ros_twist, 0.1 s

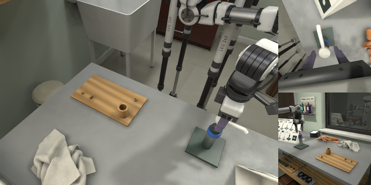R 632 312 186, 0 0 -100, 99 12 0, 60. Base. Camera 1050 299 678, -54 -39 -75, -59 80 1

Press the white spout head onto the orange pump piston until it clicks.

twist: {linear: {x: 0.000, y: 0.000, z: 0.029}, angular: {x: 0.00, y: 0.00, z: 0.00}}
gripper: {position: 0.060}
cmd_vel: {linear: {x: 0.000, y: 0.000}, angular: {z: 0.00}}
